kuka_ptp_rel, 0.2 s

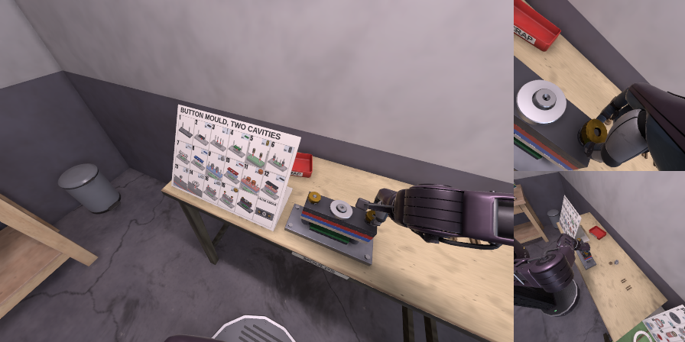R joints 120 42 -130 131 -127 64 -79, 456 -124 156, 0 -1 -100, 100 -3 0, 14, tips 10 24 104, 12 62 105, 5 38 52, -8 36 47, -18 36 43. Torso joints 678. Base. Camera 124 29 560, 63 30 -72, 43 -90 0

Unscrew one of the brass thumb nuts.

PTP_REL {A1 -2.97, A2 5.57, A3 4.02, A4 -1.31, A5 1.73, A6 -6.07, A7 -17.24}
GRIP(0.0)
SET_torso({t1 -1.5})
